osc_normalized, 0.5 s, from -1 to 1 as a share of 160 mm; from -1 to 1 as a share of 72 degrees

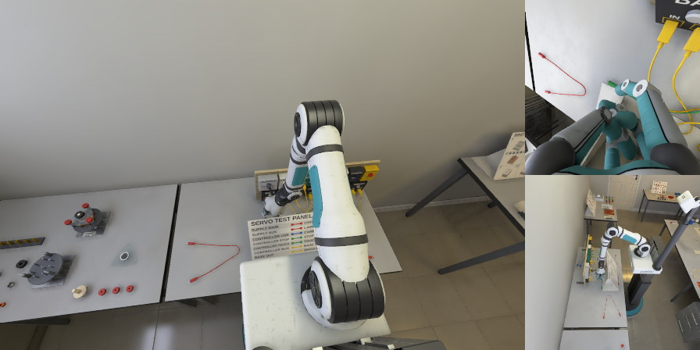R 465 99 928, 4 45 -89, -62 -69 -37, 28, tips 0 33 86, 20 -7 146, -6 -10 125, -12 16 147, 18 6 101. Base. Camera 16 176 1875, 59 -9 -80, -14 -99 0

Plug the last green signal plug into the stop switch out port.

[-0.125, 0.220, -0.327, 0.040, 0.011, 0.158, 0.59, 0.000, 0.000, 0.000, 0.000, 0.000, 0.000, 0.000, 0.000, 0.000, 0.000, 0.000, 0.000, 0.000, 0.000, 0.000, 0.000, 0.000, 0.000]
